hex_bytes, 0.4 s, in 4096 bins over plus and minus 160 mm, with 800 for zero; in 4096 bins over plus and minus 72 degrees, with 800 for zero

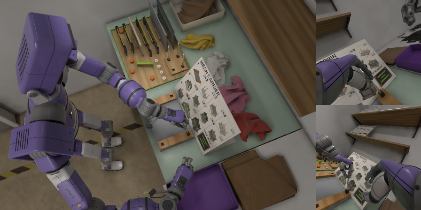R 50 1179 157, 10 84 54, 55 -50 67, 34, tips 15 23 124, 24 71 125, 6 71 125, -10 40 66. L 61 1269 358, 37 91 -19, -93 38 3, 0, tips 15 -42 124, 24 -56 126, 6 -50 124, -10 -40 63. Base. Camera 1414, -5 94 35, 100 5 0

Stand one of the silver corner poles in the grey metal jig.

800800800800800800A6380080080080080080080080080080080080084D7168E16E17987F4FFF800800800800800800800800800800800800800800800
